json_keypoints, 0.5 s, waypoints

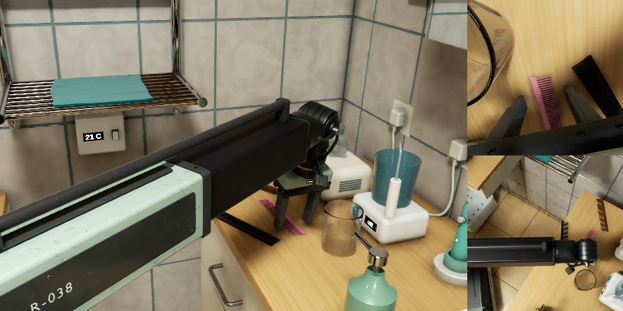R 838 -117 19, 14 16 -98, -75 66 0, 62. Camera -60 -388 584, 83 39 -41, 43 -90 3
{"arm": {"points": [821.4, -136.5, 135.9, 869.1, -144.4, 18.7, 807.2, -90.5, 18.6]}}

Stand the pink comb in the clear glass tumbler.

{"arm": {"points": [832.0, -124.3, 133.7, 869.9, -143.1, 14.1, 808.1, -89.1, 14.2]}}
